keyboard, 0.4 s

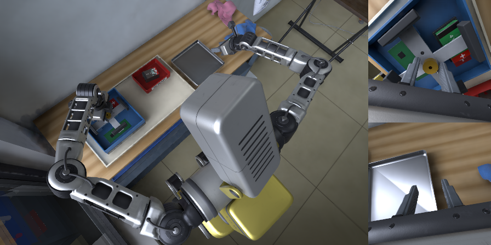R 224 853 712, -44 77 47, 72 -1 69, 48. L -281 837 317, 0 100 0, 7 0 100, 39. Base. Camera 1746, 6 94 33, 100 -6 0

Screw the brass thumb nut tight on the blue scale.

L> r1 q50
